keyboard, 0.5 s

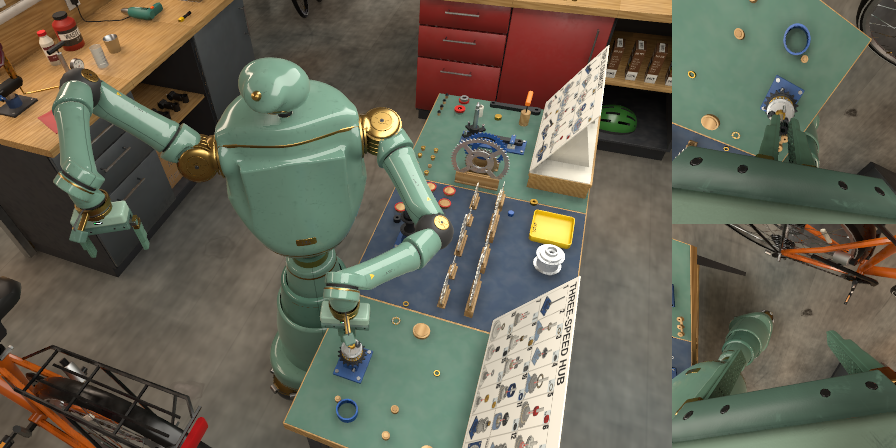R -566 874 773, 0 100 0, -99 0 -14, 110. L -55 1121 662, 0 100 1, -99 0 12, 12. Base. Camera 2143, -6 73 68, 100 8 0

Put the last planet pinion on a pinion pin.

L> a3 f26 s1 x5
